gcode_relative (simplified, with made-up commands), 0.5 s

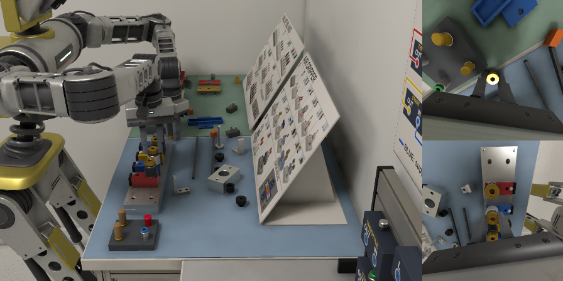R 332 -89 101, -1 1 -100, -96 -28 0, 24. L 339 156 14, 0 0 -100, 74 -67 0, 24. Base. Camera 583 -1149 676, -9 88 -46, 100 8 -3

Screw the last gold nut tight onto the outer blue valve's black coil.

T1 G91 G1 X0.3 Y-0.3 Z0.4 A-0.1 B-0.1 C-2.7 S35.3
T2 G91 G1 X0.0 Y0.0 Z0.0 A0.0 B0.0 C0.0 S11.7
